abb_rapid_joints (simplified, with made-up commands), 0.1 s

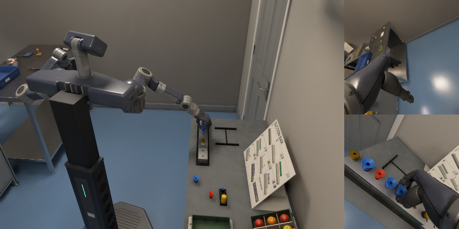R joints -14 86 122 85 -75 -21 -17, 490 -468 938, 3 0 -100, 40 -92 1, 21, tips 14 29 124, 24 64 125, 5 65 125, -10 43 56, -22 41 51. L joints 85 76 -60 109 56 -98 43, 424 453 1184, 0 -1 -100, -82 -57 0, 96, tips 15 12 123, 21 -106 124, 4 -106 125, -13 -107 122, -28 -104 102. Torso joints 692. Base. Camera -927 -802 2023, 77 30 -56, 35 -94 -2
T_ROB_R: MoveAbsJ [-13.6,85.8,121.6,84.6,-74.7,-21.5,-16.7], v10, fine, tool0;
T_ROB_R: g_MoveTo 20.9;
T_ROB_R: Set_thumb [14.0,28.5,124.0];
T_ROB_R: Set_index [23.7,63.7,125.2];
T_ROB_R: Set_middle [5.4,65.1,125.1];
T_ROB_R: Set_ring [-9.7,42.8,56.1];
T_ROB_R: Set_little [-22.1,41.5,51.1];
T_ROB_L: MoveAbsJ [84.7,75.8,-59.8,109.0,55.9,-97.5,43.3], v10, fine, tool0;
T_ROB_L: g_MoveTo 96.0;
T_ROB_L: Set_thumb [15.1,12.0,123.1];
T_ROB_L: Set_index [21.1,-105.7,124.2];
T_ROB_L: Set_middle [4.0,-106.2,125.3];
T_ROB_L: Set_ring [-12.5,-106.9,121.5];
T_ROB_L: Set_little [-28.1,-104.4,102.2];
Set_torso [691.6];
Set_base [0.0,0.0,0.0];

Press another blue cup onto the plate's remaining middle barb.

T_ROB_R: MoveAbsJ [-12.8,84.0,122.2,82.8,-74.4,-21.0,-16.1], v80, fine, tool0;
T_ROB_R: g_MoveTo 6.0;
T_ROB_R: Set_thumb [18.9,67.7,105.8];
T_ROB_R: Set_index [20.5,44.3,117.5];
T_ROB_R: Set_middle [5.1,43.8,115.4];
T_ROB_R: Set_ring [-9.8,42.9,55.8];
T_ROB_R: Set_little [-21.9,41.5,50.8];
T_ROB_L: MoveAbsJ [84.1,76.1,-59.9,108.8,55.8,-97.7,43.8], v30, fine, tool0;
